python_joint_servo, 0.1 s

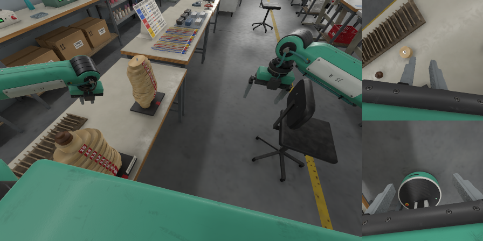R joints 82 41 -75 97 -94 100 -120, 611 -209 1054, 0 0 -100, -9 -100 0, 110. L joints 104 78 -114 117 -118 97 81, 478 532 1001, 4 51 -86, 67 -65 -36, 26. Torso joints 674. Base. Camera 128 17 1457, 59 13 -80, 22 -98 0
right.servo_j([1.439, 0.717, -1.309, 1.699, -1.646, 1.751, -2.093])
right.gripper.move(0.110)
left.servo_j([1.818, 1.360, -1.995, 2.047, -2.053, 1.698, 1.417])
left.gripper.move(0.026)
torso.move(0.674)
base.move(0.000, 0.000, 0.000)

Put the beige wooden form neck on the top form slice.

right.servo_j([1.438, 0.716, -1.311, 1.698, -1.647, 1.750, -2.094])
left.servo_j([1.757, 1.480, -1.995, 2.019, -2.023, 1.567, 1.433])
